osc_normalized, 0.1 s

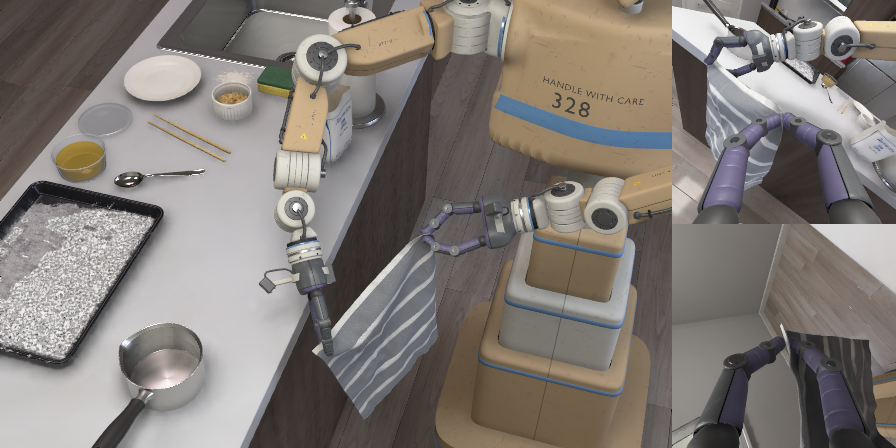R 603 -365 972, 65 46 -61, -51 -32 -80, 0, tips 0 -6 147, 0 9 148. L 387 -249 1067, 25 -92 -31, -77 -38 51, 0, tips 0 4 147, 0 -9 147. Camera 1513 -11 2239, -66 -24 -71, -32 95 -2

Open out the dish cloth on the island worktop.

[-0.035, -0.108, -0.030, -0.001, -0.011, -0.072, 1.00, 0.000, 0.000, 0.000, 0.000, 0.000, 0.000, -0.001, -0.064, -0.022, -0.037, -0.011, -0.030, 1.00, 0.000, 0.000, 0.000, 0.000, 0.000, 0.000]
